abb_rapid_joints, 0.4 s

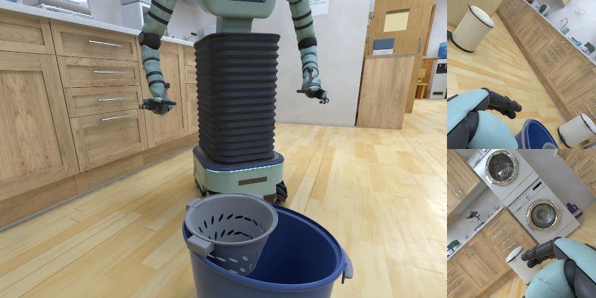R joints -14 28 -25 69 29 78 52, 290 -370 531, 91 41 1, 41 -91 5, 81, tips 13 -10 103, 18 89 104, 3 89 105. L joints -7 33 -31 89 10 30 92, 350 175 540, 40 -91 -7, -87 -40 28, 81, tips 13 10 103, 18 -89 104, 3 -89 105. Torso joints 119. Camera 1118 -411 599, -92 29 -28, 30 95 -3
T_ROB_R: MoveAbsJ [-13.6,28.5,-25.1,69.0,29.2,77.9,51.8], vmax, fine, tool0;
T_ROB_R: g_MoveTo 80.6;
T_ROB_R: Set_thumb [12.6,-10.2,103.3];
T_ROB_R: Set_index [17.8,89.0,104.3];
T_ROB_R: Set_middle [3.4,89.4,105.3];
T_ROB_L: MoveAbsJ [-6.5,33.3,-31.4,88.8,10.4,29.9,92.1], vmax, fine, tool0;
T_ROB_L: g_MoveTo 80.6;
T_ROB_L: Set_thumb [12.7,10.2,103.3];
T_ROB_L: Set_index [17.8,-89.0,104.3];
T_ROB_L: Set_middle [3.4,-89.4,105.3];
Set_torso [118.9];

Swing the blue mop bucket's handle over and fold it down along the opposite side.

T_ROB_R: MoveAbsJ [-14.1,28.5,-24.2,70.4,28.7,77.7,51.9], vmax, fine, tool0;
T_ROB_L: MoveAbsJ [-6.5,34.3,-31.8,90.3,12.9,29.9,89.8], vmax, fine, tool0;
Set_torso [108.3];
